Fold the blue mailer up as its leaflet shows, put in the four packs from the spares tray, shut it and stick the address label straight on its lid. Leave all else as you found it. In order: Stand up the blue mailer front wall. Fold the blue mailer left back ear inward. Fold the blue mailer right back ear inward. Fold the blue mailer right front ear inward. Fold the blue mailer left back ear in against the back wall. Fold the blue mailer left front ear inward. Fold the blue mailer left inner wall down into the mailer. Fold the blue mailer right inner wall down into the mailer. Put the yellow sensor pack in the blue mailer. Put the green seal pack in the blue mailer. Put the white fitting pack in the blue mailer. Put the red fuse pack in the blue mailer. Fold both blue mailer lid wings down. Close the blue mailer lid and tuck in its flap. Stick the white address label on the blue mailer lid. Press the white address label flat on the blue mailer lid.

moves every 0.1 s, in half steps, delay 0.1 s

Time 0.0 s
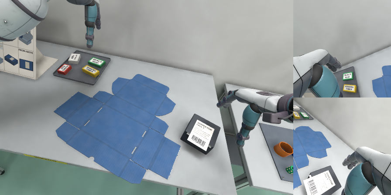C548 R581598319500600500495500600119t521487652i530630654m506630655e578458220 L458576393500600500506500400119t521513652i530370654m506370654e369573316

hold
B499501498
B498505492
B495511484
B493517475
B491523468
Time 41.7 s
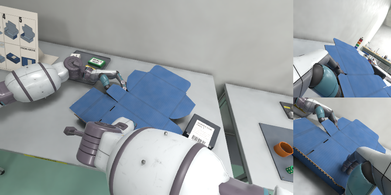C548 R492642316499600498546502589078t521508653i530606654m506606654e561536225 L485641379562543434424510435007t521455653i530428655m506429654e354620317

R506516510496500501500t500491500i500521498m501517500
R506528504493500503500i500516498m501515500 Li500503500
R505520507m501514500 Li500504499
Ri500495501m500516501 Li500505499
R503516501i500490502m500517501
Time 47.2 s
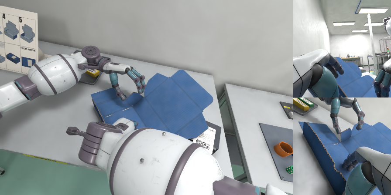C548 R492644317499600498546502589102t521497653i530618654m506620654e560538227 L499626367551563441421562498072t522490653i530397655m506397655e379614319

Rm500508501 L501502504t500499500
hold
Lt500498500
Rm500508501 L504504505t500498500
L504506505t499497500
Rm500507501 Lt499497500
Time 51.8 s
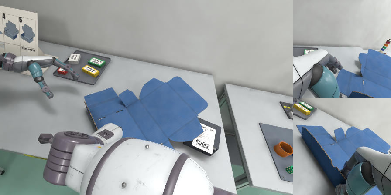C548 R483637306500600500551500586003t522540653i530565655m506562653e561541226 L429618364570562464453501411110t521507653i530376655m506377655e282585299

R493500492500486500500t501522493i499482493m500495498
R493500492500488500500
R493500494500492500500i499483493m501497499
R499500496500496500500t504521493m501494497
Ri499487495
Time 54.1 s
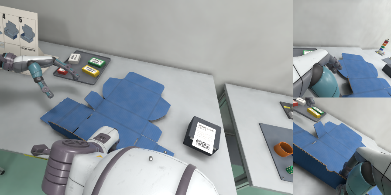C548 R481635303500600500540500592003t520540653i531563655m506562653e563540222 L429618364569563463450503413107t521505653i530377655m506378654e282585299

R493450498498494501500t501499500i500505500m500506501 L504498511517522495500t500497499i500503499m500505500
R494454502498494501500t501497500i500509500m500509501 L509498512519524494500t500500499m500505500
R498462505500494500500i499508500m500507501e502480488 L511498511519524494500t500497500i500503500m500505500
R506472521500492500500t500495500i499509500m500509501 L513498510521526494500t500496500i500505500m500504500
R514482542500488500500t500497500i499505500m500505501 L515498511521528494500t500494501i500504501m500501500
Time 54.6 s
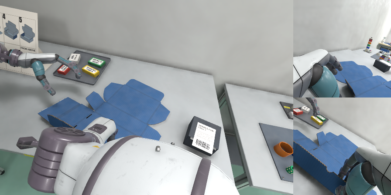C548 R480623304500600500534500594019t521535653i530575654m506575654e563531219 L431618367563567460433521429095t521500653i530383655m506385654e289594301

R519492553500486500500t500495501i499506501m500506501 L517502510522530496500t500500499i501500500m500501500
R521500554500488500500t500496500 L519500510524530495500t500498500i500502500m500504500
R519520548501490502500t500494500i500506500m500506500e501518508 L518498508523530493500t500497500i500503500m500505500
R514540542501490502500t500497500i500502500m500502500 L519498505523532493500t500495500i500505500m500505500e550528523
R511554532501492502500t501495500i500504500m500505500 L522498506526532494500t500496500i500507500m500505500
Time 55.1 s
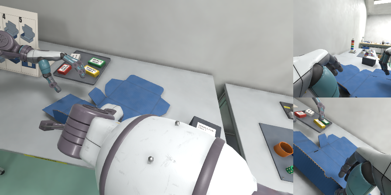C548 R484624316500600499525500597034t521528653i530582655m506582655e562531220 L435617369556572459420536453087t521496653i530387655m506389654e299602305

R508564520500492500500t501493500i500506500m500507500 L525506503524532495500t500495500i500509500m500505500
R504546516t500491500i500509500m500510500 L524490508525530492500t500496500i500504500m500505500
R504550505502496499500t500490500i500511500m500510500 L524498501524530495500t500495500i500504500m500505500
R502544499t500489500i500511500m500510500 L523498499524530495500i500504500m500505500
R502540499t500489500i500511500m500511500 L524498501522528496500t500495500m500505500
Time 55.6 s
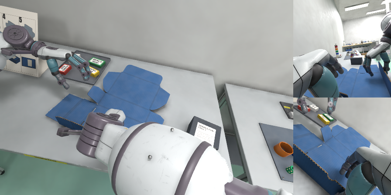C548 R485639320501600500519500598061t521515653i530596655m506596655e562541224 L441617370549578462413549489070t521488653i530397655m506398654e316608312

R500530500t500489500i500511500m500511500 L524500501522526496500t500496500i500505500m500505500
R498520501t500492500i500509500m500509500 L523502499520526496500t500496500i500504500m500505500
R498514501t500496500 L524512495513528499500t500496500i500505500m500505500
R500516500t500500499 L525524492505528502500t500496500i500505500m500504500
R500516500t500502500 L526536490502526506500t500496500i500505500m500503500e556498523
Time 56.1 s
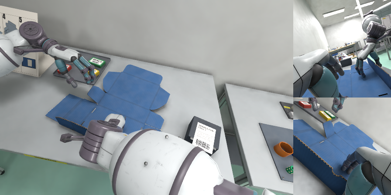C548 R485644321500600500519500598084t521504653i530608655m506608655e562544225 L446619369543582463415551515058t521483653i530403655m506405654e327609317

R500516500t500503500 L524540490502522506500t500496500
R499516498 L515528494501514504500t500499500
R499516498496498501500t500502500m500502501 Lt500492499i500506499m500503499
Ri500501500 L499502503t500498500i500500499m499500500
Li500499500m500499500
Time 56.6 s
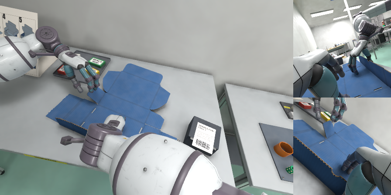C548 R485645321501600502519498598080t521507653i529608655m505607654e562546225 L450625367535584458417548527046t521475653i530410654m506408654e337609320

Rm501503501
hold
Ri501501500 L501504504
hold
R500514500m501503501 L501504504
Rm501504501
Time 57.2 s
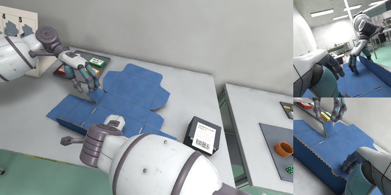C548 R485645321501600502519498598080t521507653i530608655m506607654e562546225 L450626368535584458417548527049t521477653i530407655m506407654e337610320

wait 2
Ri500501500 L505500517501498502500m500501500
Rm500504502 L508500531501496502500t500499500i500501500
Ri500501500 L511500539501494502500t500497500i500502500
Rm500505502 L512502536501492504500t500493499i500504499m500501500
L513502527501492504500t500499500i500501500m500500501
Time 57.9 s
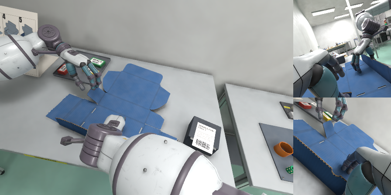C548 R485645321501600502519498598080t521507653i530608655m506607654e562546225 L451626373535584459416547525048t521476653i530408655m506407654e340608322

L516502518501494504500m500501500
L516510507
Rm500506502 L513520501t500501500m500502500e504502499
Ri500499500 L512534493
L511538489
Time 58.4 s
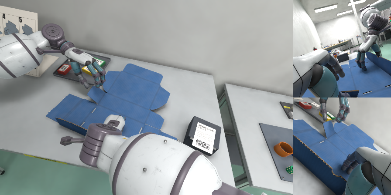C548 R485645321501600502519498598080t521507653i530609655m506607654e562546225 L455627376535585462414545522045t521474653i530409655m506409654e344607323

Rm501507502 L511538485
L510532483
L506522489
hold
Rm500507502
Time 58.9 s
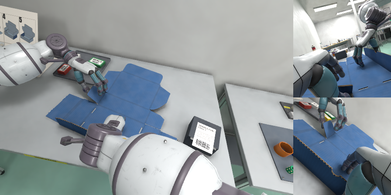C548 R485645321501600502519498598080t521507653i530608654m506607654e562546225 L457635372535586462413545522045t521475653i530409655m506410655e343612321

L501502502t500499500i500502500m500502500
Rm500508502 Lt500495500i500505500m500505500
Li500505500m500505500
Lt500496500i500505500m500505500
Lt500496500i500505500m500505500
Li500505500m500505500
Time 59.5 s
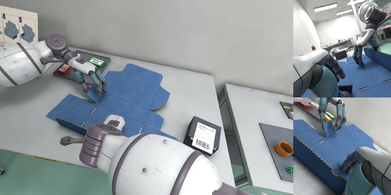C548 R485645320501600502519498598080t521507653i530608654m506608654e562546225 L457635372535586462414545522035t521470653i530414655m506415655e343612320

Lt500496500i500505500m500506500
Rm500509501 Lt500496500i500505500m500506500
Lt500496500i500505500m500506500
Lt500496500i500505500m500506500
Lt500496500i500506500m500506500
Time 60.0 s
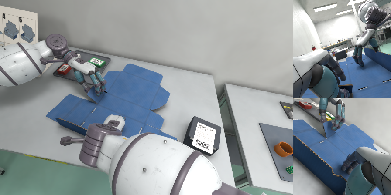C548 R485645320501600502519498598080t521507653i530608654m506608654e562546225 L457635372535586462414545522021t522465653i530422655m506424655e343612320

Lt500495500i500506500m500506500
Lt500495500i500506500m500506500
Rm501509502 Lt500495500i500506500m500506500
Lt500495500i500506500
Lt500495498i500504498m500502498
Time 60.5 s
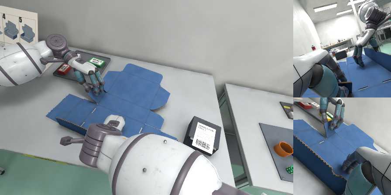C548 R485645320501600502519498598080t521507653i530608654m506608654e562546225 L457635372535586462414545522006t522459654i530431655m506433655e343612320

Lt501484494i500509495m500505496
Lt502475490i499513493m501509494
Lt503475490i499513494m501511494
R500516500494500502500 Lm501512494
Rm500505501 Li500513494
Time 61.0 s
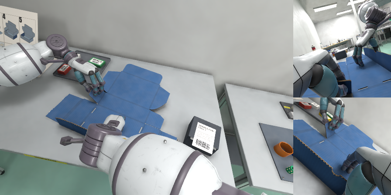C548 R485645321501600502519497598082t521507653i530608654m506611655e562546225 L457635372535586462414545522000t521454652i529437652m506433654e343612320

hold
Rm499504501
hold
Rm499503502
R500512500
R501498497m500502502
R500482496
R500464496m500500501
R499446496t500501500i500499500m500501499
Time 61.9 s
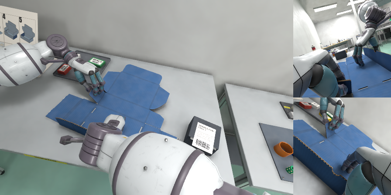C548 R485643320501600501519499598082t521508653i530608654m506613656e562544225 L457636372535585462414545522000t522454652i529437652m506433654e343612321

R499438498498498501500m500497498
R501436497t500502500i500498500m500496498
R502436499500496500500i500499500m500496499e503464481
R503436503500496500500t500503500i500498500m500499500 Le498496501
R507436519500494500500t500511500i500493500m500498500
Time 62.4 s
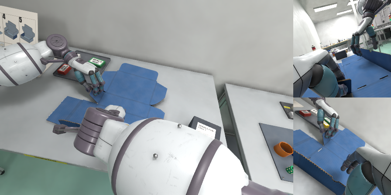C548 R485628319500600500517500598078t521509653i530606654m506609654e563534221 L457636372535585462414545522000t522454652i529437653m506435654e344611320

R512452530498490501500t500502500i500498500m500497500
R516464552500488500500t500502500i500498500m500498500
R519502553498490501500t500496500i500502500m500497500 Li500514494m500509496
R515534544500492500500
R512550530500492500500t500498500
